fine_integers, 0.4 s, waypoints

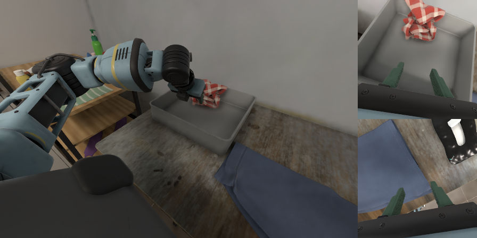R 425 -329 875, 21 -4 -98, -19 -98 0, 59. L 587 335 916, 60 15 -79, 25 -97 0, 60. Base. Head 43 40. Camera 212 58 1199, 56 52 -64, 68 -73 0
42455,-32874,87484,30897,-3015,3265,5945,58675,33494,91568,-28751,-3623,-9892,6021,0,0,0,7522,6992

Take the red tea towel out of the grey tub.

42464,-32904,87465,30896,-3017,3252,5945,58678,33466,91576,-28747,-3619,-9901,6021,5369,4928,-1120,7497,7002
